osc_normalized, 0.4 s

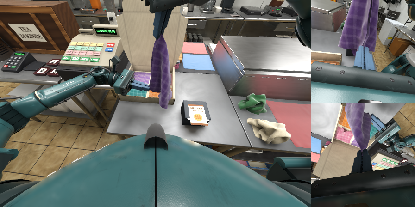R 441 -8 392, 35 20 -92, -61 79 -6, 2. L 425 36 195, -22 -97 -14, -98 22 -1, 2. Base. Head 0 52. Camera 104 0 498, 62 0 -79, 0 -100 0

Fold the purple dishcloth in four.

[-0.006, 0.001, 0.000, 0.014, 0.014, -0.085, 1.00, 0.000, 0.025, 0.013, 0.014, 0.000, 0.000, 1.00, 0.000, 0.000, 0.000, 0.000, 0.000]
